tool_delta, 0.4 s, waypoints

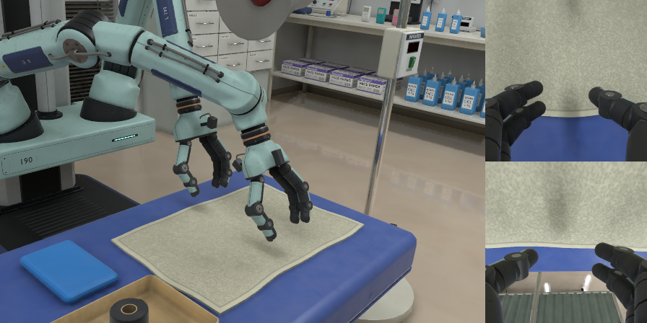R 122 491 933, 38 89 -27, 67 -7 74, 74, tips 0 -49 176, 15 48 178, -15 48 178. L -54 491 1113, 28 92 -27, -68 0 -73, 59, tips 0 42 177, 15 -40 178, -15 -40 178. Camera 569, 2 36 93, 100 -7 0

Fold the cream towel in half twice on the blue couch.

R500512502500500501501t500499500i500500500m500500500 L500500500500500500501t500500500i500500500m500500500
